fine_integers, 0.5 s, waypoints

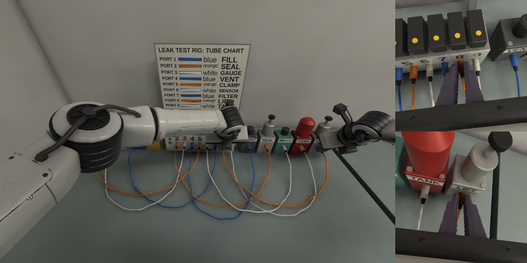R 632 -486 60, 54 -20 -82, -5 -98 21, 11. L 649 -102 58, 54 -8 -84, -4 -100 7, 12. Base. Head 0 38. Camera 157 0 518, 79 0 -62, 0 -100 0
63209,-48623,5973,28035,233,8339,1112,64934,-10181,5842,29412,-352,8642,1151,0,0,0,-15,6647

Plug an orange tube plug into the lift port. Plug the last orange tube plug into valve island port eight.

63022,-48520,5979,28073,248,8223,2611,64936,-10275,5742,29410,-358,8644,2650,-8,2,0,8,6646
